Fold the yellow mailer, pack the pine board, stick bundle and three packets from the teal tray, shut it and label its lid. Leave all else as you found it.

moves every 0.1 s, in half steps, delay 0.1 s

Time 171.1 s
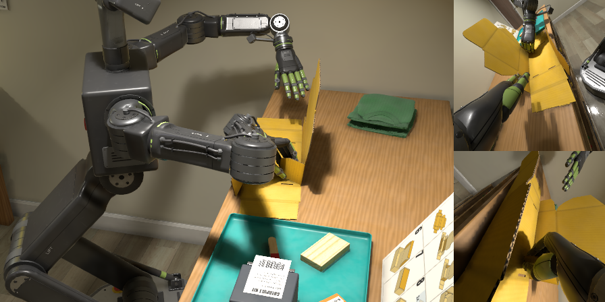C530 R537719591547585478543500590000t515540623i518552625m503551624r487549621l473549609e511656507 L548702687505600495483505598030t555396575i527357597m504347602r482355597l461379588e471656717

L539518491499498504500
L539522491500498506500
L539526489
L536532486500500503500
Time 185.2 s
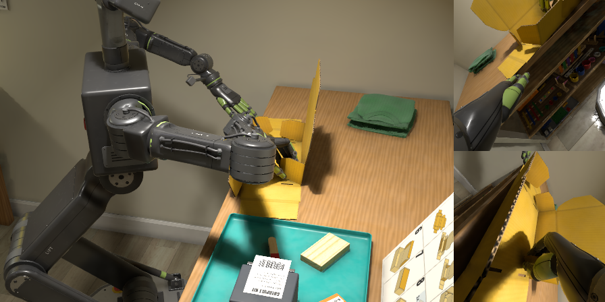C530 R537719591547585478543500590000t515540623i518552625m503551624r487549621l473549609e511656506 L497731692501600494413504550030t555396575i527357597m505347602r483356597l460379588e409661732

L503478497
L504480498
L504482498
L504484498
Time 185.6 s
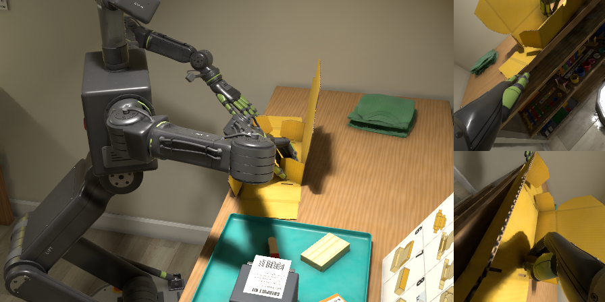C530 R537719591547585478543500590000t515540623i518552625m503551624r487549621l473549609e511656506 L497727692501600494413504550029t555396575i527357597m505348603r483356597l460379588e408661731

L511488499501504498500m499499499
L521490500502508494500
L528490501502514491500m499498498
L531486501502518491500
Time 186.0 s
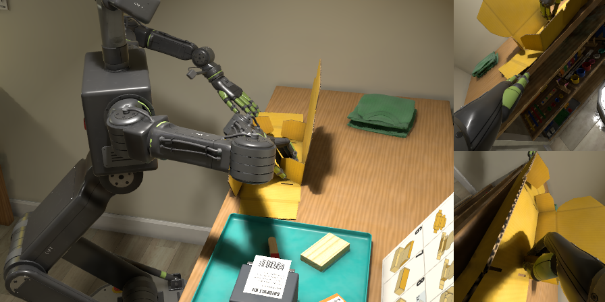C530 R537719592547585478543500590000t515540623i518553625m503551624r487549621l473549609e511656506 L500725693503600495416506553029t555396575i527357597m504348603r483356597l460379588e411661732

L530482502505520491500m500497497
L526478504507522492500
L526474504507524492500m501498497l500501501
L526474501505526494500m501499498l500498497e529488504
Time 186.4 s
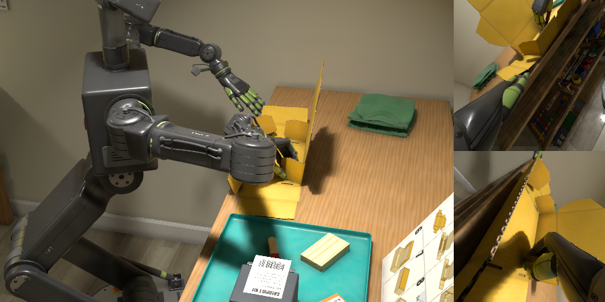C530 R537719592547585478543500590000t515541623i518553625m503551624r487549621l473549609e511656506 L507721694509600497426508567030t555396575i527357597m504347602r483356597l460379588e416661733

L523474498505524494500
L523474498504522495500m501497497
L518476497504522495500
Rt503527487m501493496 L517476496504520495500m501497497
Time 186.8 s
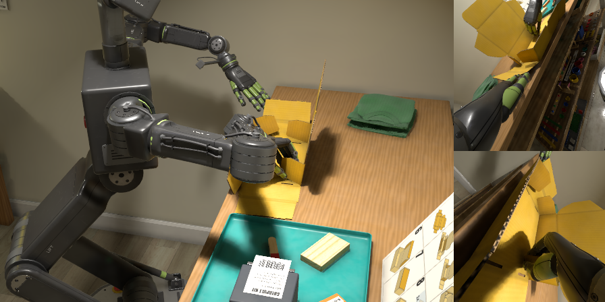C530 R537719592547585478543500590000t515541623i518554625m503551624r487549621l473549609e512656507 L512715694513599499441509581030t555396575i527357597m505346602r483356597l461379588e422659733

L514478493503518497500m501497496
L512480492501516498500m501498497
L510484488501514498500m500498497
L509486487501512498500m500499498
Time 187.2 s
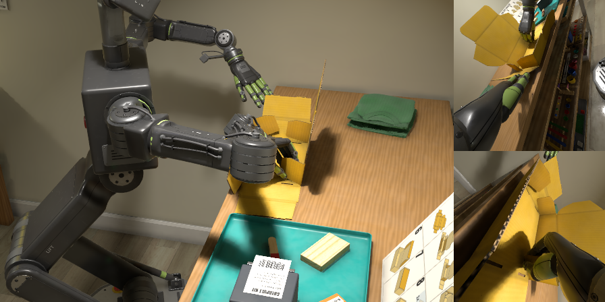C530 R537719592547585478543500590000t515541623i518554625m503551624r487549621l473549609e512656507 L515712693515599499451509587030t555396575i527357597m505347603r483356597l461379588e427658733

L506488487501512498500m500497495
L505490488501510498500
L504492493
Lm502496493
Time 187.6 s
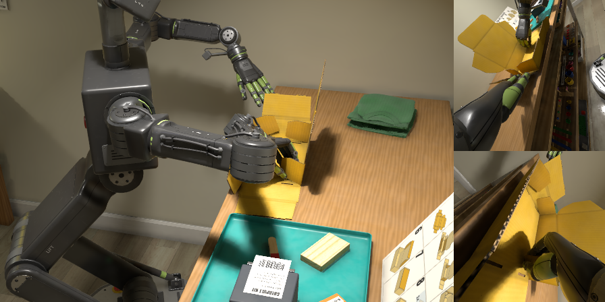C530 R537719592547585478543500590000t515541623i518554625m503551624r487549621l473549609e512656507 L516710691516599498458508590029t555396575i527357597m504349605r483356597l461379588e430658733

Lm501495493
Lm501495492
L498500499m501495492
L498510506m501495491
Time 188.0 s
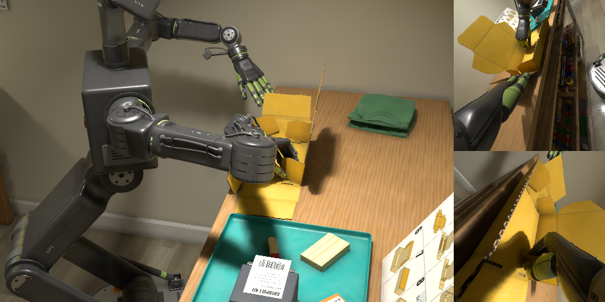C530 R537719592547585478543500590000t515541623i518554625m503551624r487549621l473549609e512656507 L517709691516599498458508590029t555396575i527357597m504348604r483356597l461379588e430658733

L494522516497500500500m501494490
L493524520496500502500m501495490
L489520519497498503500m501497494
L480512517497498503500
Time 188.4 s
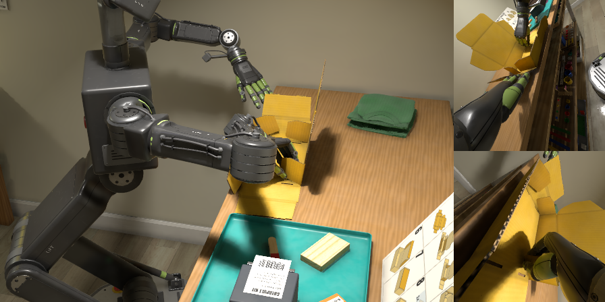C530 R537719592547585478543500590000t516541623i518553625m503551624r487549621l473549609e512656507 L515714695515599496458510590032t555396575i527357597m505342594r483356597l461379588e428659733

L471504515m501500500
Rt502527487i502481491 L462496510m500501501
L459486504500502500500m500502504
L478464489496508499500m499503507l500501501
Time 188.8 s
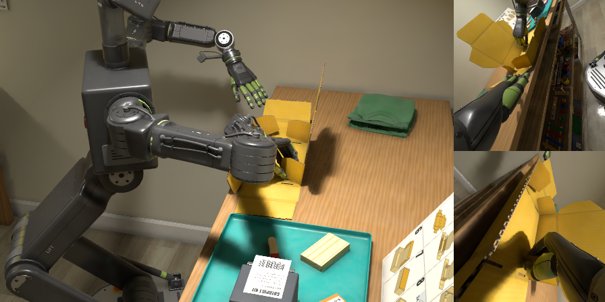C530 R537719591548585478543500590000t516541623i518554625m503551624r487549621l473549609e512656507 L507714698514599495457510590032t555396575i527357597m505343595r483356597l461379588e420659733

L501448472492514501500m499503507l499498497
L514458459492520501500
L518474455494520500500
L523488451496522502500m500501500
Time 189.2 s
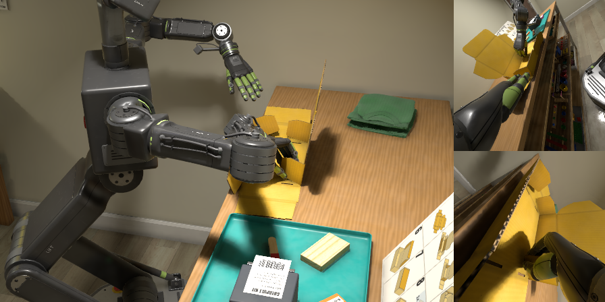C530 R537719591548585478543500590000t516541623i518554625m503551624r487549621l473549609e512656507 L509706690513598488470516594030t555396575i527357597m504346602r483356597l461380588e425658733

L529496451496522502500m500500499
L533502452496520502500m500501500
Re500506503 L536502455497520500500e564494490
L535502459497518500500m500500501
